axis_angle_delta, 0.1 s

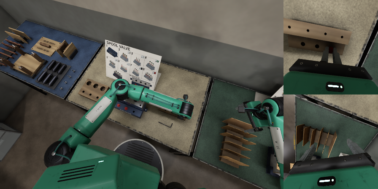R 502 -518 232, 0 0 -100, 92 39 0, 110. L 494 -232 37, 15 -1 -99, -9 -100 0, 15. Base. Camera 209 -113 942, 36 18 -92, 31 -95 -7

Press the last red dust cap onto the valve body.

right position: 0.0 0.0 0.0; rotation: -0.09 -0.60 -0.79 0.1; gripper: 11.0
left position: 0.0 0.0 1.3; gripper: 0.0
base: 0.0 0.0 0.0
